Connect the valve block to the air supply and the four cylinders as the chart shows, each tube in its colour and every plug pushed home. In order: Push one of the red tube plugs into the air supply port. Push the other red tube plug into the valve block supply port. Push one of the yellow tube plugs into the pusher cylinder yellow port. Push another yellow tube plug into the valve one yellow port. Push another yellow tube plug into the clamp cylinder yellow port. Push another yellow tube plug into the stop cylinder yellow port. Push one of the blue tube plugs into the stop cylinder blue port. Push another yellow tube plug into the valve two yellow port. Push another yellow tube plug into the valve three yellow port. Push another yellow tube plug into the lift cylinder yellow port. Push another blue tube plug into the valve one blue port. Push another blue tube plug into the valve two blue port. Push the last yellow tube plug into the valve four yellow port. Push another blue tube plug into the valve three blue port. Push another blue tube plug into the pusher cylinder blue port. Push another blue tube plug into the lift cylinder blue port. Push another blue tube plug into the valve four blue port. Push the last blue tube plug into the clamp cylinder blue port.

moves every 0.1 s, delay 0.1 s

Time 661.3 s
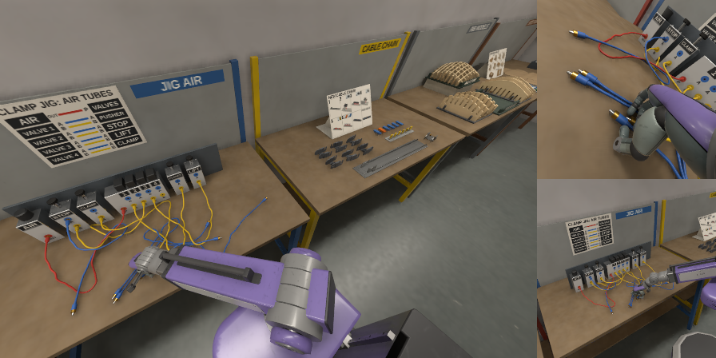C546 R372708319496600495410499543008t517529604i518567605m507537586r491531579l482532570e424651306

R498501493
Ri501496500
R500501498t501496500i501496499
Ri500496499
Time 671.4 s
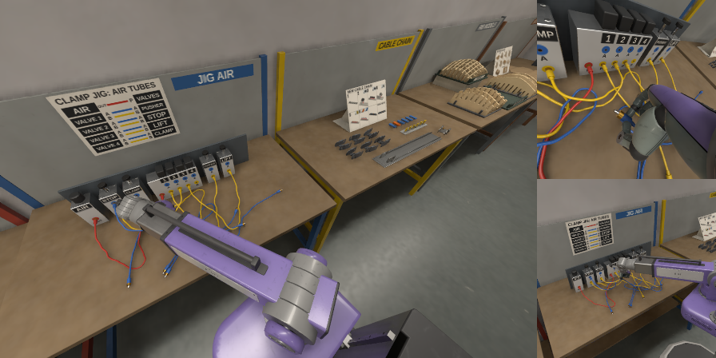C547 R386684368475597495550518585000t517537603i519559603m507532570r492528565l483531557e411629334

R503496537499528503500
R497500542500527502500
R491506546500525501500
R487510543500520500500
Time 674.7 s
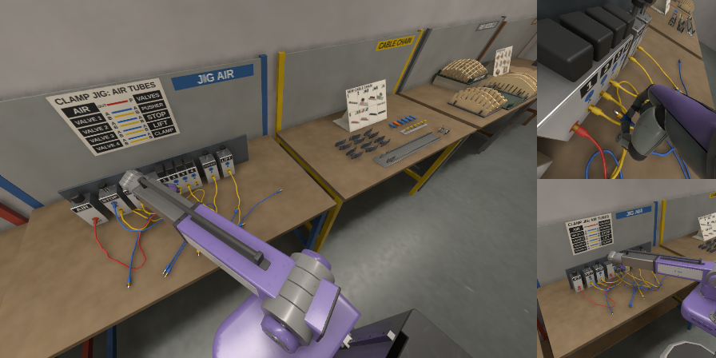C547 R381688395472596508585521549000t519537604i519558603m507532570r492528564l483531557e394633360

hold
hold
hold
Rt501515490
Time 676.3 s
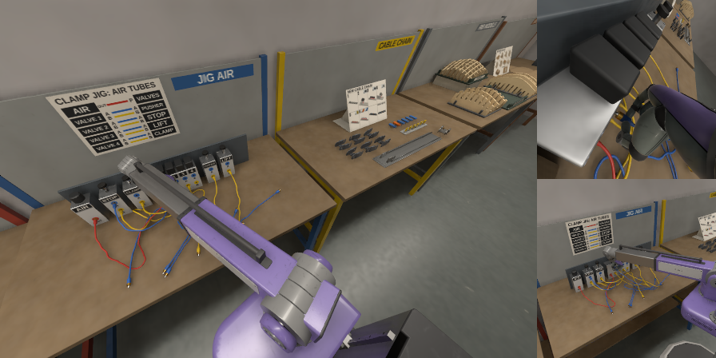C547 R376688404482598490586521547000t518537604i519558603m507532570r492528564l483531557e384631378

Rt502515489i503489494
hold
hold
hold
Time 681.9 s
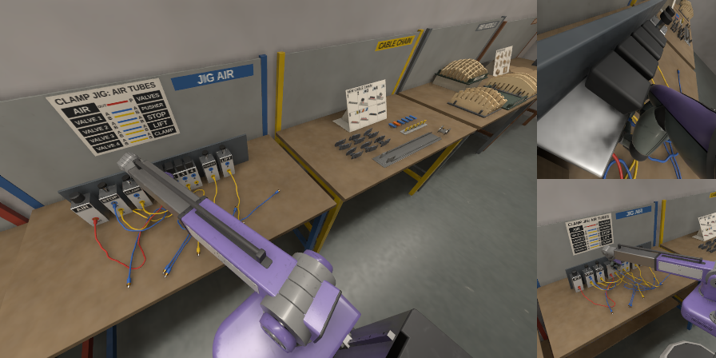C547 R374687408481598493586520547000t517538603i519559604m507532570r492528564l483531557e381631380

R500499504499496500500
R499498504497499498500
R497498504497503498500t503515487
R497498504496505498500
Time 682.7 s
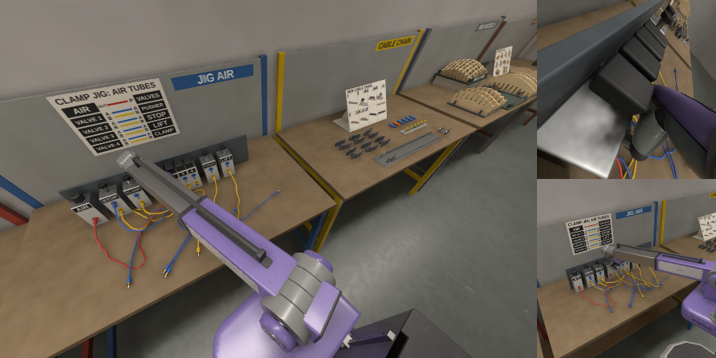C547 R374687408484598487587520545000t517538603i519560604m507532570r492528564l483531557e379630384

R499500505504498502500
hold
R498500505
hold
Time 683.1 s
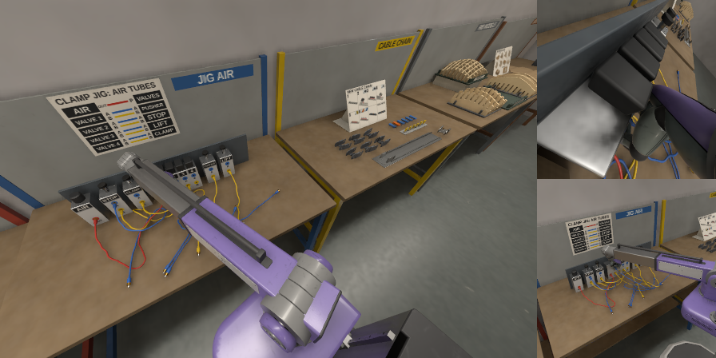C547 R374687409483598490586520546000t517538603i519560604m507532570r492528564l483531557e380631383

hold
hold
hold
hold
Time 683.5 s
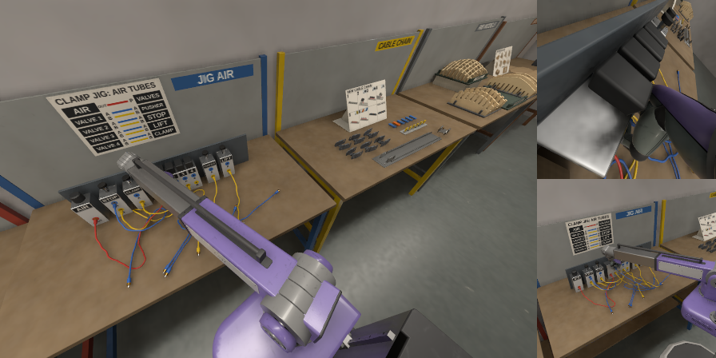C547 R374687409483598490586520546000t517538603i519560604m507532570r492528564l483531557e380631383

hold
R501499501
R503499497
R504499496
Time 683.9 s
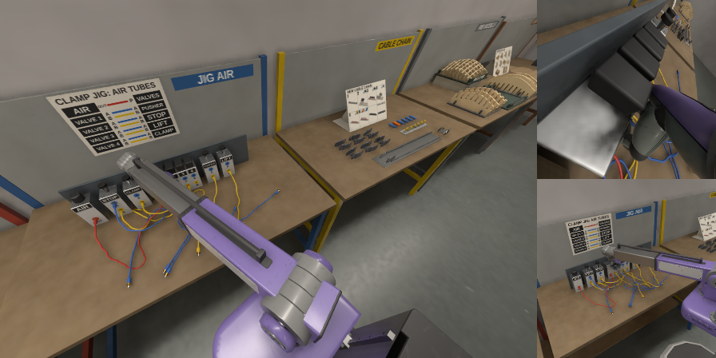C547 R374687408482598490586520547000t519538603i519560604m507532570r492528564l483531557e381631382

hold
hold
hold
R502499499
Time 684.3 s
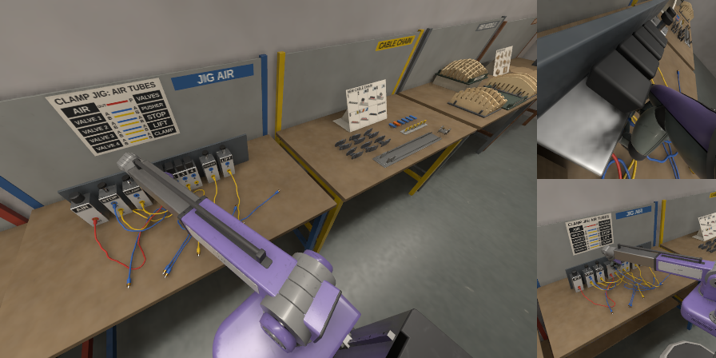C547 R375687407483598490586520547000t520538603i519560604m507532570r492528564l483531557e381630381

hold
R502498500
hold
hold
hold
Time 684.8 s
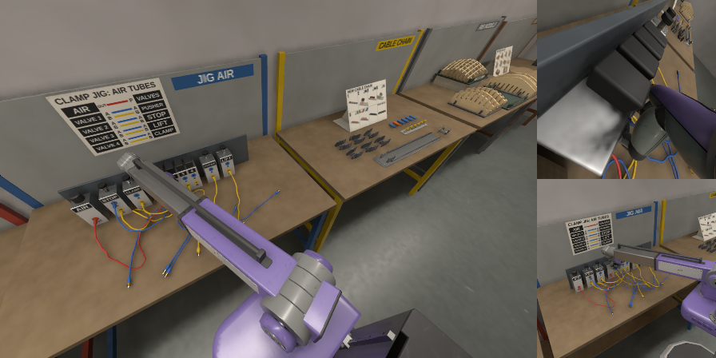C547 R374687407483598490586520547000t519538603i519560604m507532570r492528564l483531557e381630381

R501499500
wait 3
Rt500511491i501491496r500500499l501500500
R502499499t500503498i500497499l500500501
R502499498t500499500i500501500r499500500l500500501
Rr499500500l500500501
Rt500499500i500501500r500500499
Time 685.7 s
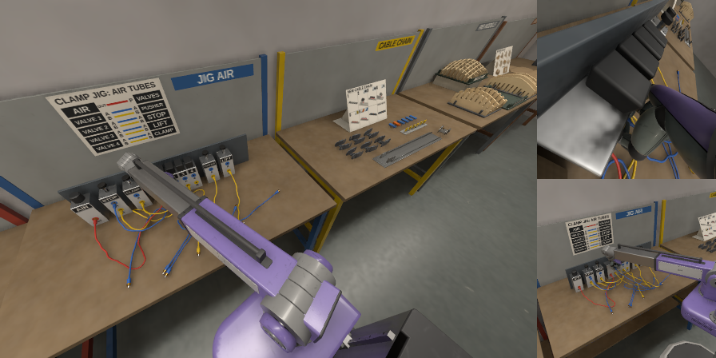C547 R375687407483598490586520547000t519537604i519561604m507532570r492528565l483531557e381631381

Rt500499500i500501500r500500499
Rt500496500i500503500
Rt500492500i499508501m500501506r500500503l500500502
Rt499491500i499510501m500501510r500501506l500500509
Rt498493501i499506501m500502511l500500506
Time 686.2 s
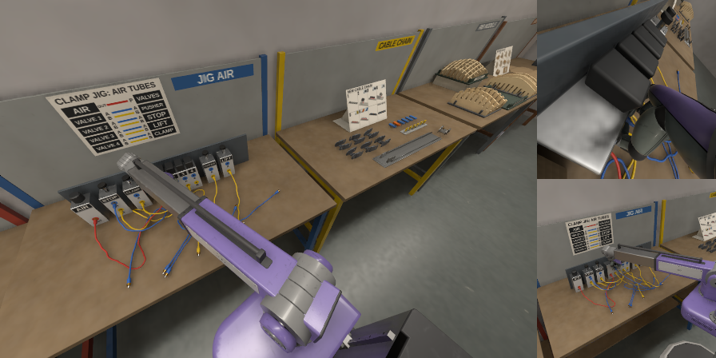C547 R374687407483598490586520547003t519531604i518566604m507532573r492528566l483531558e381631381

Rt498497500i499501500m499503510r499503507l500501509
Rt499499500m499503507r499502505l500501506
Rm499502505r499502504l500501506
Ri500499500m500501503r500501503
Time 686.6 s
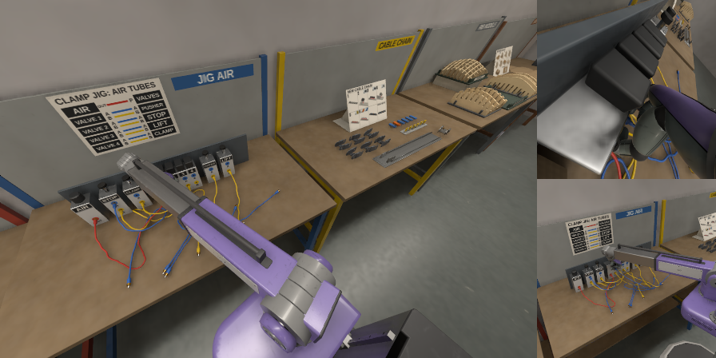C547 R374687407483598490586520547011t518526604i517570605m506535584r491531575l482531567e381631381

R502496499r500500502
R503488498l500501502
R504480495
R506473487500496500500
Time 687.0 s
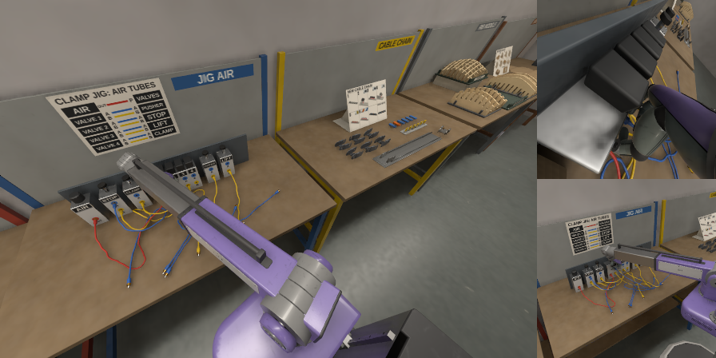C547 R375685407483598490586520547012t518526604i517569605m506536586r491531578l482532570e382628380

R507473478501491500500
R505483472501482500500
R500495470501476499500
R497503471502472499500
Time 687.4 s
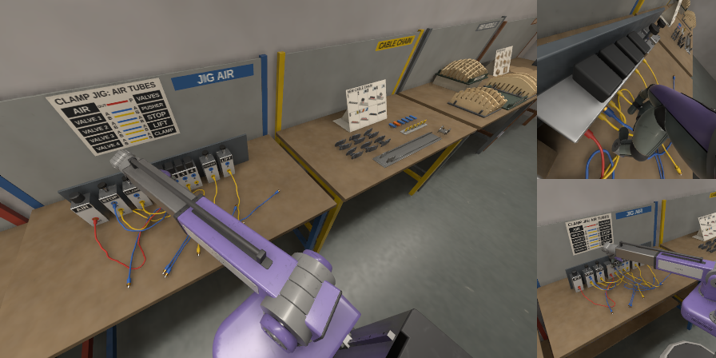C547 R376677399484598488578520559012t518526604i517569605m506536586r491531578l482532570e386622369

R496505471502471499500
R496505472502471500500
R495506472502471500500
R494507472502471500500
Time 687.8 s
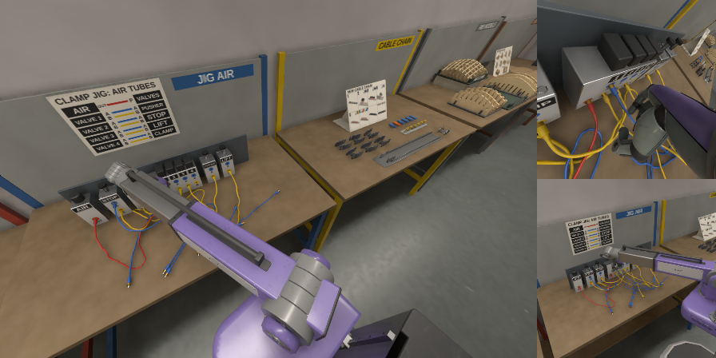C547 R375679388491599486551517584012t518526604i517569605m506536586r491531578l482532570e390625355

R494508472502471500500
R495507472502471501500
R496506473502471501500
R496505472502471501500
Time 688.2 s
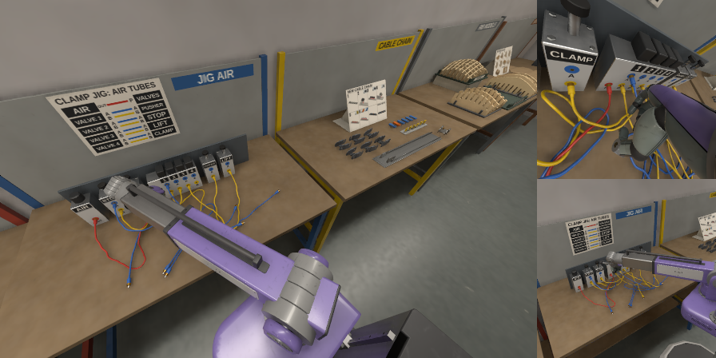C547 R372683378496599486516514598012t518526604i517569605m506536586r491531578l482532570e396628343

R495506472502472501500
R495508472501472502500
R496508473501472502500
R496508473501471502500
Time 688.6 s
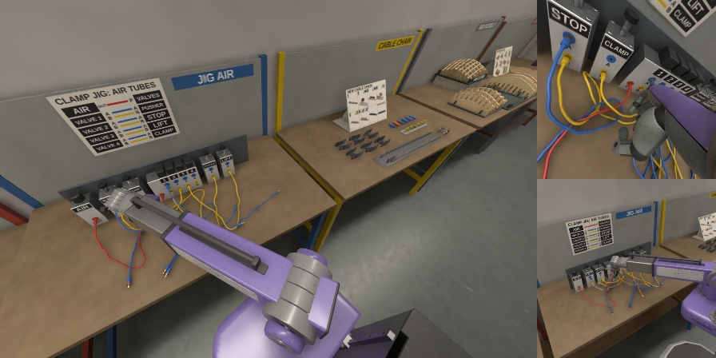C547 R370686367500599488479512597012t518526604i517569605m506536586r491531578l482532570e403631335

R496507473501471502500
R496507473501471502500
R496506474501471502500
R496505473501471502500
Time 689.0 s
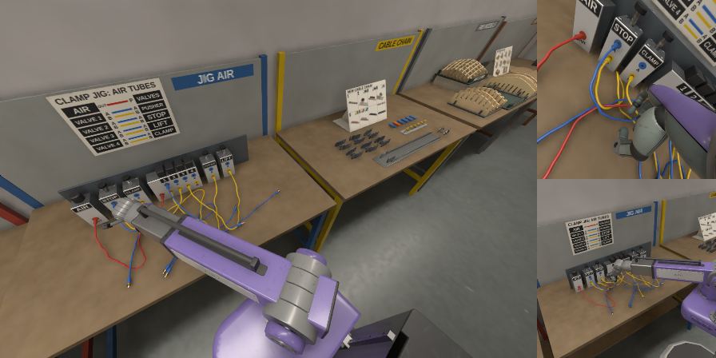C547 R368689357503600491444509583012t518526604i517569605m506536586r491531578l482532570e408634330

R496506472500471503500
R496507472500471503500
R495507473499471502500
R494507473499471502500
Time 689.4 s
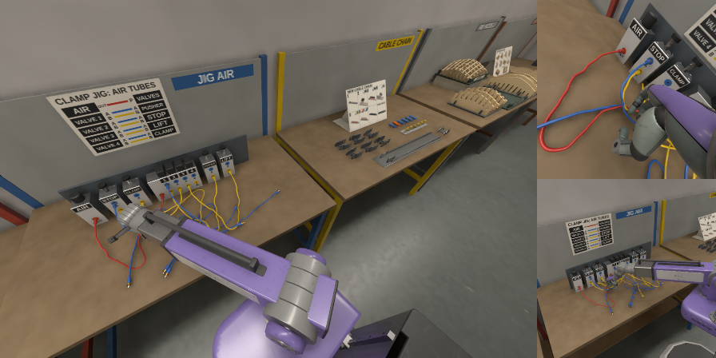C547 R366691347503600494418506556012t518526604i517569605m506536586r491531578l482532570e412637327

R493507473499471502500
R494507472499471503500
R494506472499471503500
R495506471498471502500
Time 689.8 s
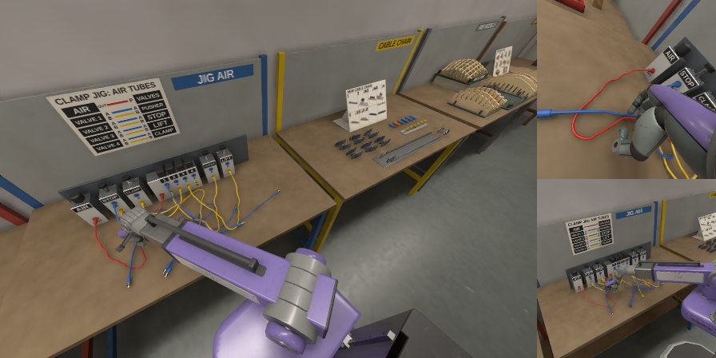C547 R363694337503600495403504522012t518526604i517569605m506536586r491531578l482532570e412639326

R495505472498471502500
R494506471498471502500
R494506472498472502500
R495506474498474501500
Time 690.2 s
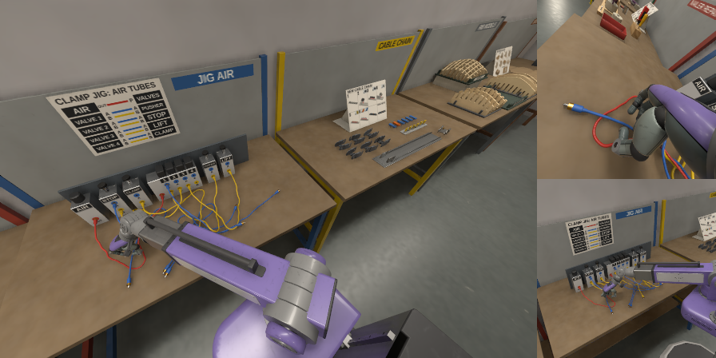C547 R361697326503600495401502485012t518526604i517569605m506536586r491531578l482532570e408642326

R496504478498478501500
R498503483498483501500
R499502488498488500500
R500501494
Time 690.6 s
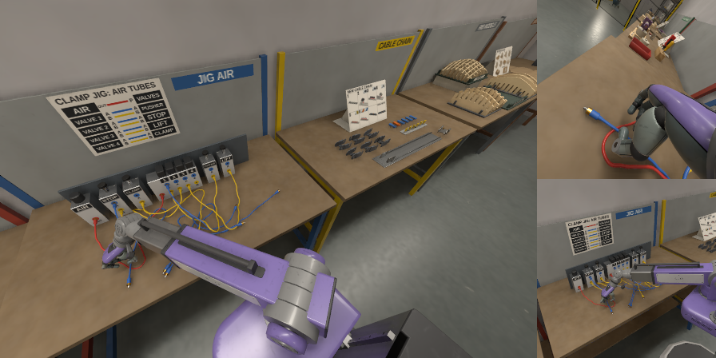C547 R359699318502600495409500459012t518526604i517569605m506536586r491531578l482532570e404644326

R500500498499497500500
hold
hold
hold
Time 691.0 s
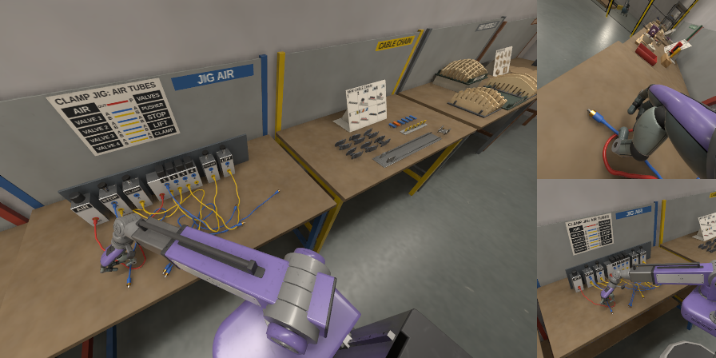C547 R359699317503600494411500455012t518526604i517569605m506536586r491531578l482532570e403644326

R503502497500501500500
R506508492499502501500
R509514487499503502500
R510518484499503502500
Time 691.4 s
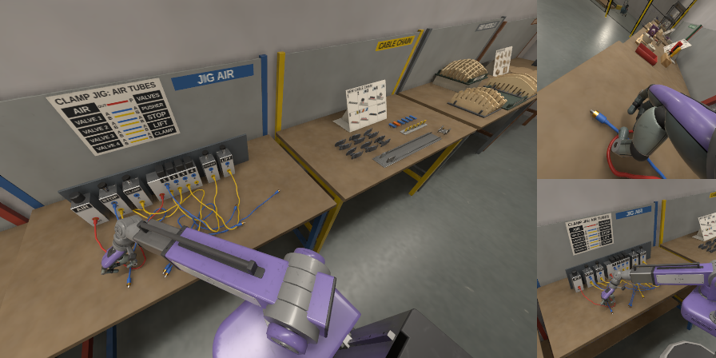C547 R360702315502600493410499457012t518526604i517569605m506536586r491531578l482532570e406647324

R509519485499503502500
R507519488
R505516493
R503513497
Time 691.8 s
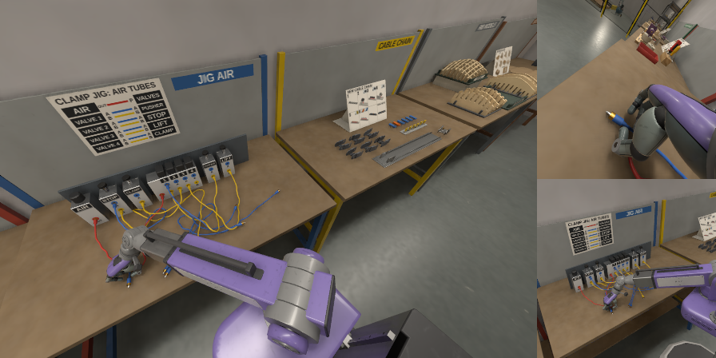C547 R363709310500600492409497459012t518526604i517569605m506536586r491531578l482532570e409653320

R502508499
R501504500
hold
hold
Rt500500501
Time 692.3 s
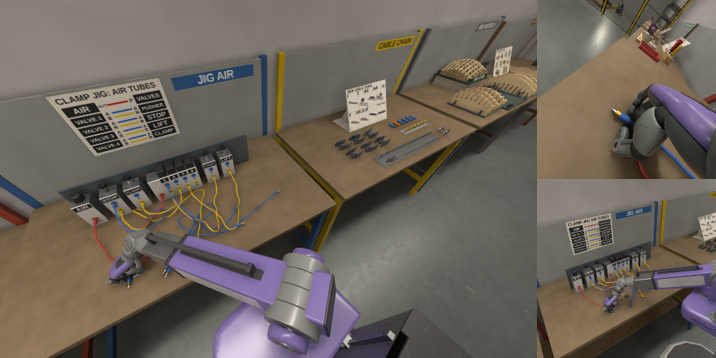C547 R363711310500600492409497459011t517526604i517569605m506536586r491531578l482532570e409655319

Ri500500501
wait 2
R502502498t500502501i500498501
R503503497t500505501i501495500
R503503497t500505500
Ri501495499
R501503499i500495499
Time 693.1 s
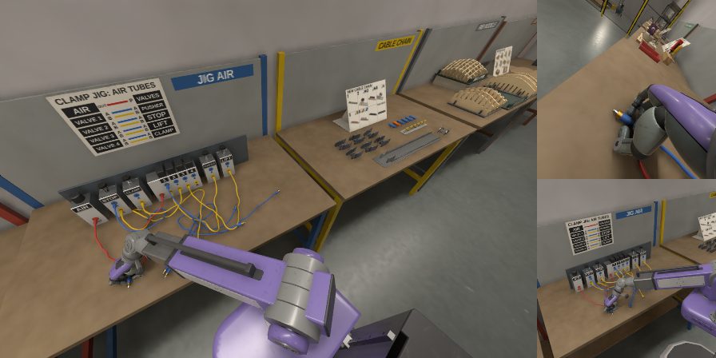C547 R363711309500600492409497459005t516530603i518565605m506536586r491531578l482532570e409655319

hold
Rt501502501i500496500
Rt501503502i500496500
Ri500496500
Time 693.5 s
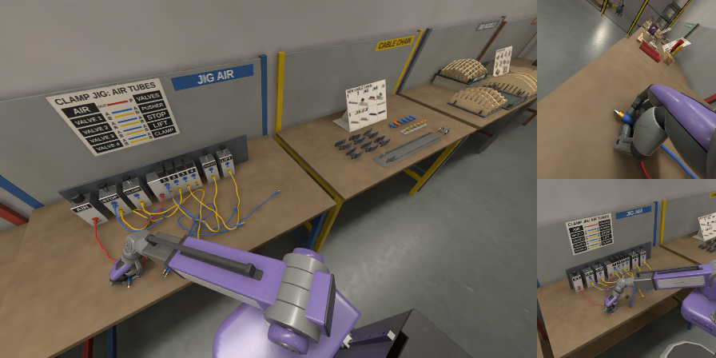C547 R363711309500600492409497459001t516532603i519560604m506536586r491531578l482532570e409655319

Rt501503501i500500501
Rt501505498i501495497m500500499r500500498l500500499
Rt502510495i502489493m500498496r500499496l501499497
Rt502514492i503485489l502499496
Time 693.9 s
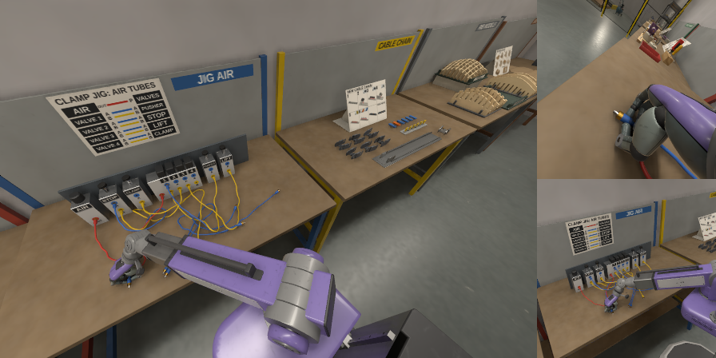C547 R363711309500600492409497459000t517535603i519559604m506536586r491531578l482532569e409655319

Rt502513493i503485490m500498496r500499496l502499496
Rt502514493i504484490m500498496r500499496l502500496
R501497501m500498496r500499496l501499496
R501491501i503484490m500499496r500499496l501499496
